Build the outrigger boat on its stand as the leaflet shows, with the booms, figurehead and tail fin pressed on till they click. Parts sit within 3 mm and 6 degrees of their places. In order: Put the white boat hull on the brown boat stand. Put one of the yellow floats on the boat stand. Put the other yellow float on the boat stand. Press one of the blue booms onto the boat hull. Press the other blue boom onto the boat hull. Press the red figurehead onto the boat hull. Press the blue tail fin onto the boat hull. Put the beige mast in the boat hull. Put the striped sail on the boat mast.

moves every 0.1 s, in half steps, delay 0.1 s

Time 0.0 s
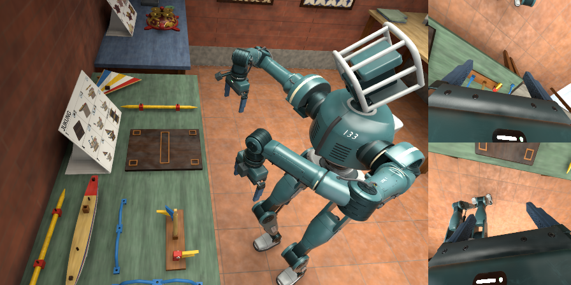C544 R537692503500600500452500588110e566669565 L545702401500600500550499413110e604649354

hold
B501500498
B502502493
B504504486
B506506479
B509507472
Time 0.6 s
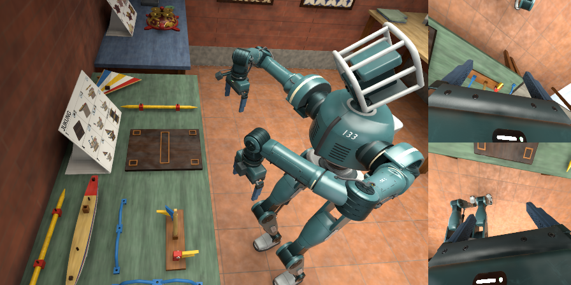C544 R538692504500600500455500589110e570669566 L543702402500600499547499412110e599649354

B511508465
B513510459
B515512453
B517513447
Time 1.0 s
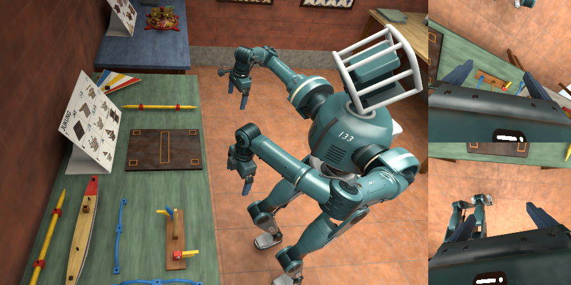C544 R541692510500600500464500593110e580669568 L535702408500600499538499407110e585649354

B519514441
B521515436
B522516431
B523517427
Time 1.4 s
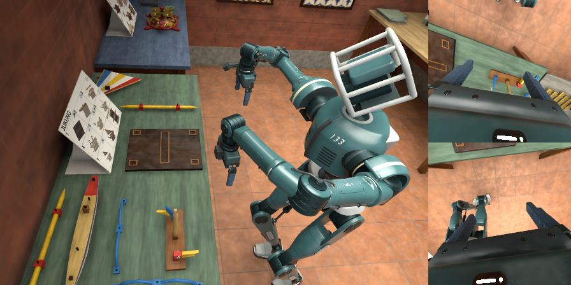C544 R549692520500600500484500599110e597669569 L522702421500600499518499402110e563649358

B524518423
B526519420
B527520418
B528520416
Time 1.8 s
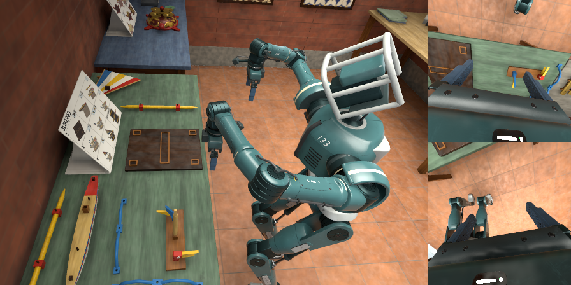C544 R559692528500600500504500600110e619668565 L513702436500600499498499400110e536649368

B528520414
B528520412
B528520412
B528520413
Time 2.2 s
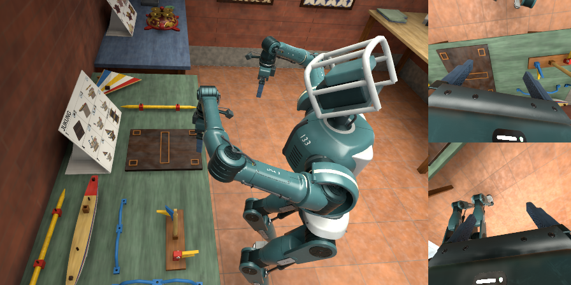C544 R573692535500600500529500596110e641668556 L505702458500600499473499404110e511649386

B528520414
B528520416
B527520417
B526519419
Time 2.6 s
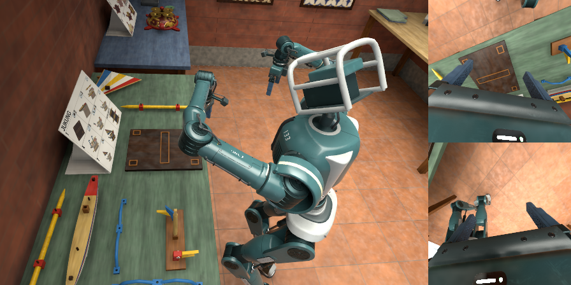C544 R590692538500600500555500584110e659668542 L504702483500600499447499415110e491649409

B525518422
B524517426
B522516431
B521516435
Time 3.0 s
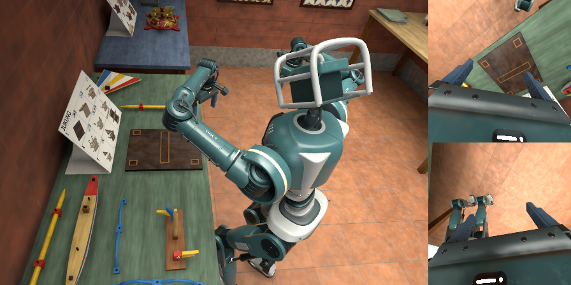C544 R604692538500600500572500570110e672668526 L507702503500600499430499429110e479649433

B519515440
B517513446
B515511452
B513510457
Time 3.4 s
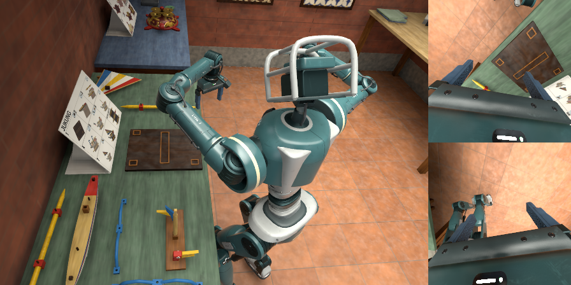C544 R612692536500600500581500559110e679669513 L512702515500600500420499439110e474649452

B511509463
B509508471
B507506478
B505504485
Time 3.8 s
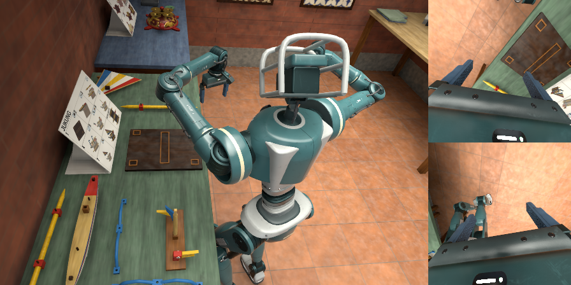C544 R618692533500600500586500550110e682669505 L516702523499600500415499448110e472649463

B503502492
hold
hold
hold
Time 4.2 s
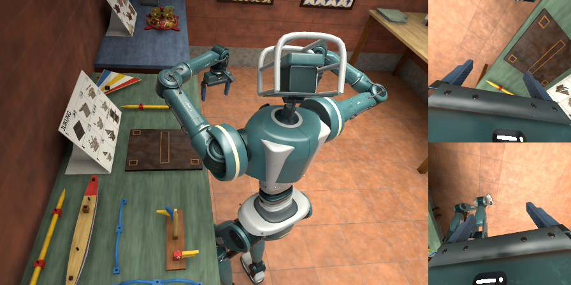C544 R620692533500600500587500548110e682669504 L517702524500600500414499450110e472649465

hold
hold
R500508500e500508500 L500508500e500508500
R500524500e500524500 L500524500e500524500
R500540500e502536498 L500542500e500540500
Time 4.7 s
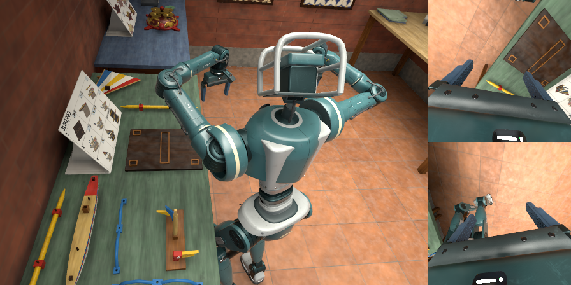C544 R620694533500600500587500548110e682671504 L517704524500600500414500450110e472651465

R500552500e505534493 L500552500e498548500
R500550500e505534493 L500550500e498546500
R500546500e503536495 L500544500e500542500
R500540500e500540500 L500540500e500540500
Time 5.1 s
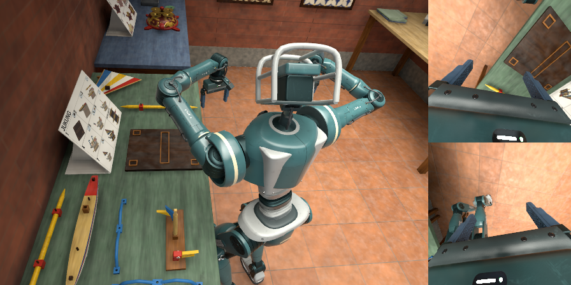C544 R620703533500600500587500548110e683678502 L517714524500600500414499450110e471660465

R500540500e500540500 L500540500e500540500
R500538500e500540500 L500538500e500540500
R500538500e498542502 L500536500e500538500
R500528500e494552510 L500528500e502534500
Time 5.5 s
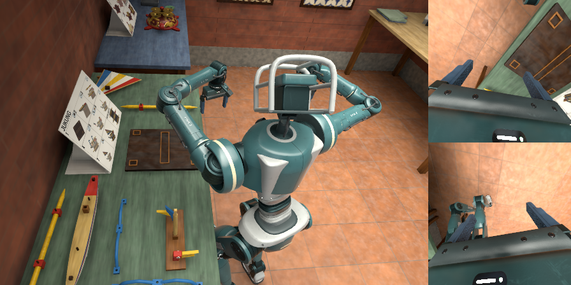C544 R620713533500600500587500548110e683687503 L518723524500600500414499450110e471669465

hold
hold
L500498500
hold
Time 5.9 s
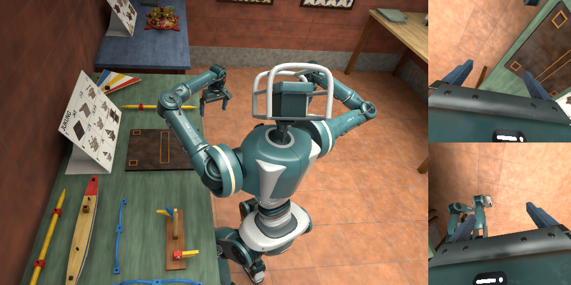C544 R620714533500600500587500548110e682691504 L517724524499600500414499450110e472671465

hold
L488500492500492500500
L472498485500482500500
L456498477500472500500
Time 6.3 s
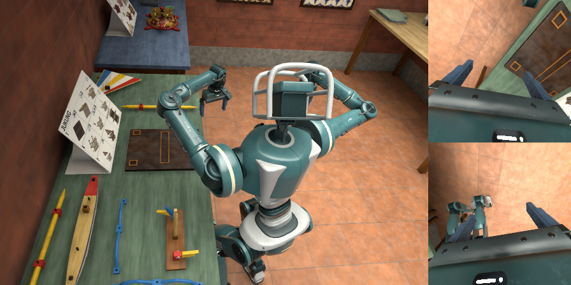C544 R620714533500600500587500548110e682691504 L515724523499600500417499444110e469671463

L449500470500466500496
L446500467500464500500
L446498467500464500500
L445498465500462500500
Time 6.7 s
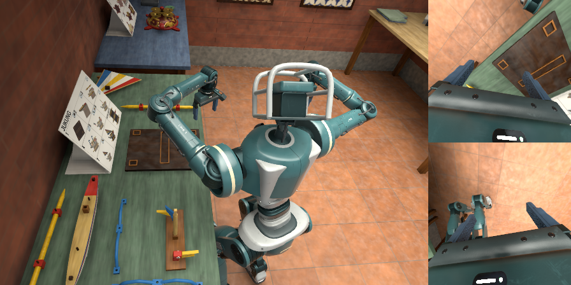C544 R620714533500600500587500548110e682691504 L504724517500600500434500425106e461671454

L447498464498462500500
L447498464498464500500
L445498463500464500496
L445498463500462500500e470494447
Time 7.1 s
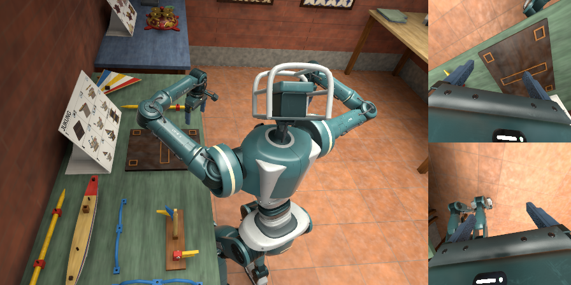C544 R620714533500600500587500548110e682691504 L494724510500600500453499412105e454671444

L447498462500462500500
L447498462500464500500
L446500458500464500500
L448498456498464500500
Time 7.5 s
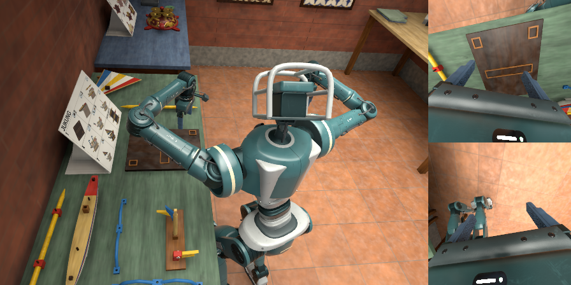C544 R620714533500600500587500548110e682691504 L483723502500600500479500402102e448671433

L448498456498462500496
L448498456500462500500
L450498456500464500496
L449498454500464500500
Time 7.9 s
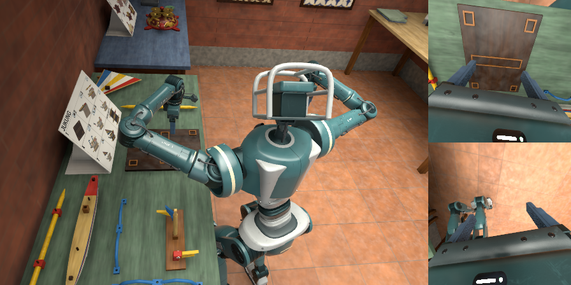C544 R620714533500600500587500548110e682691504 L471723493500600500506500400097e444672421

L449500454500462500500e490504443
L449500454498462500500
L451498453498464500497
L450500449500464500500
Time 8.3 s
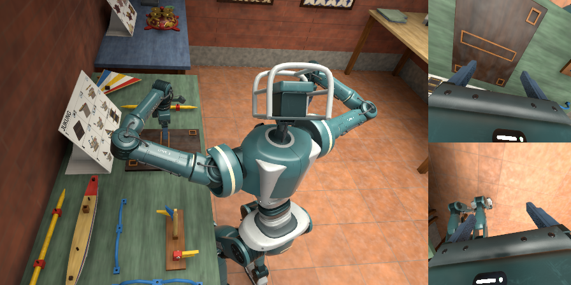C544 R620714533500600500587500548110e682690504 L459723482500600499536499407094e442674409

L450500447500462500500
L450498449500462500500
L453496451498464500500
L463498459498472500500
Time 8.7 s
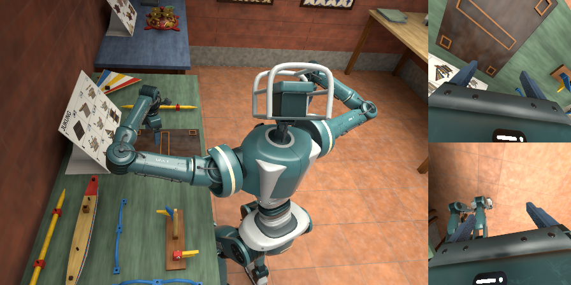C544 R620714533500600500587500548110e682690504 L450722473501600500557500418094e441678397

L473498471500480500503
L486500485
L495500495500498500496
L500500500
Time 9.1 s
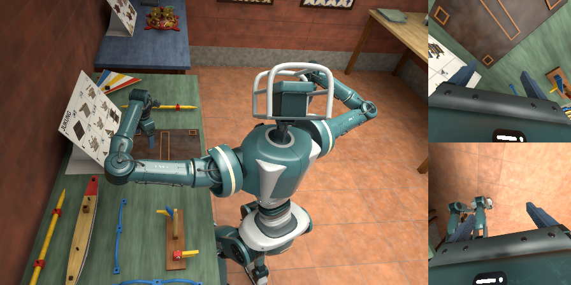C544 R620714533500600500587500548110e682691504 L445722468501600500567499426097e441680393

hold
hold
hold
L490500480500492500500
L477500458500484502500
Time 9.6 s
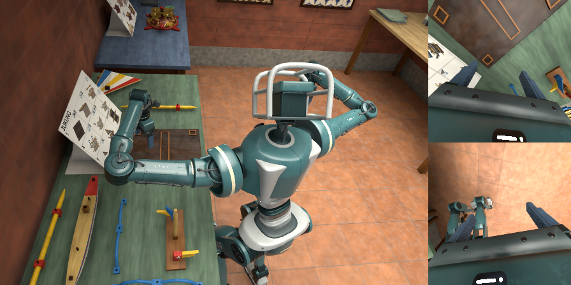C544 R620714533500600500587500548110e682691504 L445722467501600500568499427092e442680392

L462500437500478502503
L453500424500472500500
L449502417500468500495
L449502413498468500494
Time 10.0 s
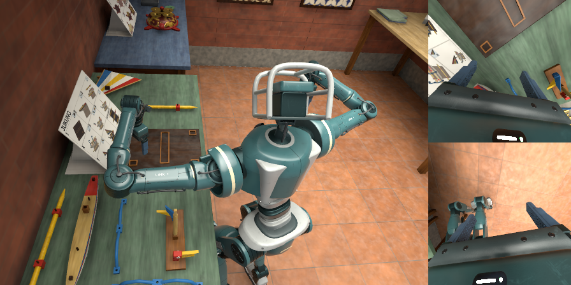C544 R620714533500600500587500548110e682690504 L435722452500600500581500441091e444687378

L450500411498468500500
L450498411500468500500
L452500410500468500500e528540451
L452502410498468500500
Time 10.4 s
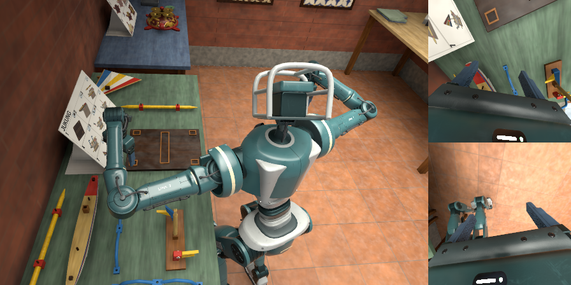C544 R620714533500600500587500548110e682691504 L425722433500600500592500462089e450695366

L454504412498470500500
L454504412498472500497
L456512411498472500500
L458520411500472500500e532510460
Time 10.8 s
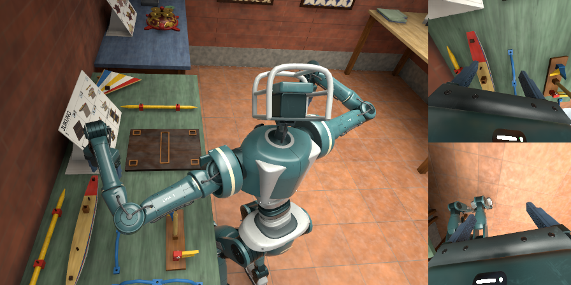C544 R620714533500600500587500548110e682692504 L416723416501600500598499480086e456700359

L461526412500474502500e532496458
L461530414498476502500e534484460
L461536414498474500500e531476465
L462538418500476500503e528472469
